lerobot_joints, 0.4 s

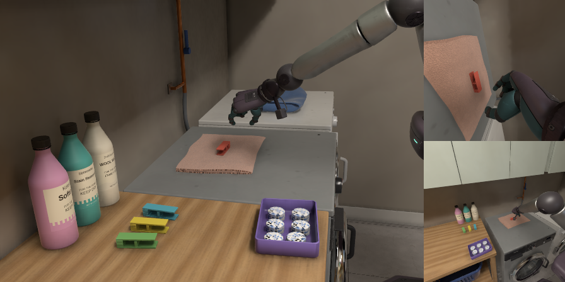R joints -53 50 -54 98 47 3 -50, 661 43 84, 25 -58 -77, 95 32 7, 28, tips 15 17 124, 15 76 125, 6 44 74, -10 40 66, -21 39 60. Torso joints 673. Camera 379 1281 474, 28 -90 -33, -96 -28 -5
{"j1.pos": -52.6, "j2.pos": 50.1, "j3.pos": -54.5, "j4.pos": 98.0, "j5.pos": 46.9, "j6.pos": 3.0, "j7.pos": -49.5, "grip.pos": 29, "thumb_x.pos": 14.9, "thumb_y.pos": 16.7, "thumb_z.pos": 123.9, "index_x.pos": 15.3, "index_y.pos": 75.8, "index_z.pos": 125.2, "middle_x.pos": 6.4, "middle_y.pos": 43.6, "middle_z.pos": 74.1, "ring_x.pos": -9.8, "ring_y.pos": 40.4, "ring_z.pos": 65.8, "little_x.pos": -21.4, "little_y.pos": 38.9, "little_z.pos": 59.7, "t1.pos": 673.0}

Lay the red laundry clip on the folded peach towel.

{"j1.pos": -65.4, "j2.pos": 41.8, "j3.pos": -65.0, "j4.pos": 109.7, "j5.pos": 43.8, "j6.pos": 4.3, "j7.pos": -49.4, "grip.pos": 29, "thumb_x.pos": 15.0, "thumb_y.pos": 16.6, "thumb_z.pos": 123.9, "index_x.pos": 15.4, "index_y.pos": 76.7, "index_z.pos": 125.2, "middle_x.pos": 6.1, "middle_y.pos": 43.2, "middle_z.pos": 73.9, "ring_x.pos": -9.8, "ring_y.pos": 40.1, "ring_z.pos": 66.0, "little_x.pos": -21.1, "little_y.pos": 39.0, "little_z.pos": 59.1, "t1.pos": 673.0}
